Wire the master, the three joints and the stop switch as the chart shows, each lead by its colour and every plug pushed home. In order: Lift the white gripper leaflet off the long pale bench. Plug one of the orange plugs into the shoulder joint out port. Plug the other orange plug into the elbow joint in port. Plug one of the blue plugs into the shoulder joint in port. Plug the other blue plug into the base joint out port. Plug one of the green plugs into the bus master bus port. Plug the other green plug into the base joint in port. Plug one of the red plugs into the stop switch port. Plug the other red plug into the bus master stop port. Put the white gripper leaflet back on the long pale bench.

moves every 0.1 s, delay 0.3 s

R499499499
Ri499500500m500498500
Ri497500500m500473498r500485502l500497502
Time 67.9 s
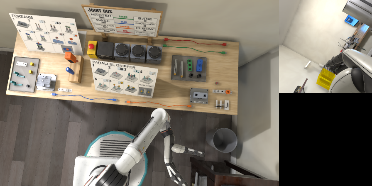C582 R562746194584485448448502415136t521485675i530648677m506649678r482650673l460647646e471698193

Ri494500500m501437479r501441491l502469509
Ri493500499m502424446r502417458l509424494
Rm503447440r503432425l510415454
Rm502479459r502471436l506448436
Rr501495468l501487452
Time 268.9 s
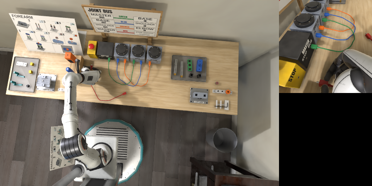C582 R410843345472578555590542487002t524550654i526581657m509564589r486561579l469560572e421734220

hold
R502499499
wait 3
R501500508
R501501518
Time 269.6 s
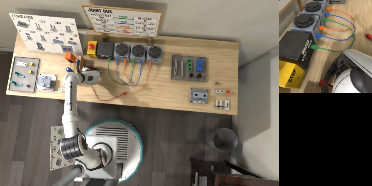C582 R410843345471578555590542487002t524550654i526581657m509564589r486561579l469560572e422734220

R502502521499501501500
R502501519
R502500516
R501500511501500500500
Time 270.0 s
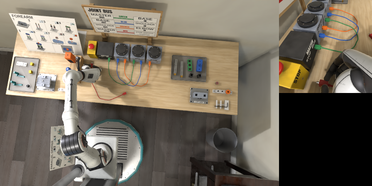C582 R410844350471579555590542487002t524550654i526581657m509564589r486561579l469560572e421735224

R501499505
hold
hold
hold
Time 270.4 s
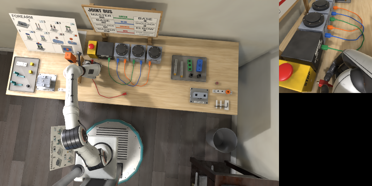C582 R411845356471579555589542486002t524550654i526581657m509564589r486561579l469560572e420738230

R500498503500502500500
R500498506500503500500
R501498506500502500500
R501499505500501500500
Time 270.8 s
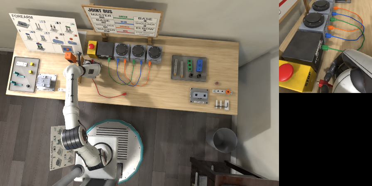C582 R411845356472578555589542486002t524550654i526581657m509564589r486561579l469560572e420738230

R501498504
R501499503
R501499503
R501499503
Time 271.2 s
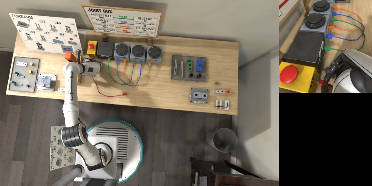C582 R411844359473579556589542483002t524550654i526581657m509564589r486561579l469560572e420740233

hold
hold
hold
R500499502500501500500
